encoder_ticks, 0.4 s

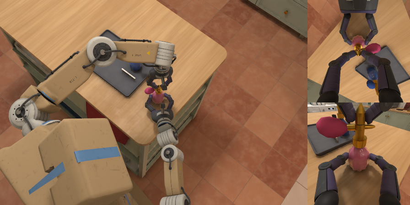R joints 38 -8 -59 59 -11 -13 118, 495 182 39, 52 79 -33, 83 -55 -1, 46, tips 0 -32 146, 0 32 146. L joints 110 5 -125 57 -71 35 112, 498 189 128, -2 -1 -100, -86 51 1, 10, tips 0 13 146, 0 -13 146. Torso joints 518. Base. Camera 44 -206 1298, 30 27 -91, 75 -66 5
2485,1956,1382,2721,1923,1899,3394,46,0,-32,146,0,32,146,3298,2102,629,2701,1234,2441,3319,10,0,13,146,0,-13,146,518,0,0,2048

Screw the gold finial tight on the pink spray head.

2485,1956,1381,2720,1923,1900,3393,32,0,-15,141,0,7,138,3333,2096,551,2750,1323,2487,2866,0,0,-7,136,0,16,130,518,0,0,2048
